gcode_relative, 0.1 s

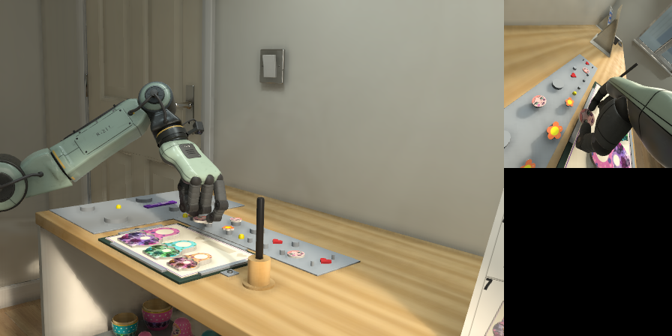R 478 -477 834, 1 -1 -100, -31 -95 1, 18, tips 23 30 129, 23 81 131, 8 54 75, -14 51 67. Camera -414 -1090 1140, 86 48 -18, 49 -87 3

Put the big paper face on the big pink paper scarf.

G91 G1 X-11.3 Y10.9 Z0.2 A0.0 B0.0 C0.0 S3.3
